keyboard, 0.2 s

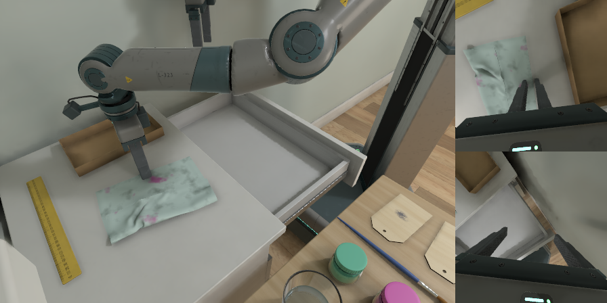R -87 358 831, 0 100 0, 11 0 99, 128. L -221 490 454, 2 100 -3, -46 4 89, 21. Camera 1268, -3 69 72, 100 4 0

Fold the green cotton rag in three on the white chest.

L> d1 f4 s1 x4
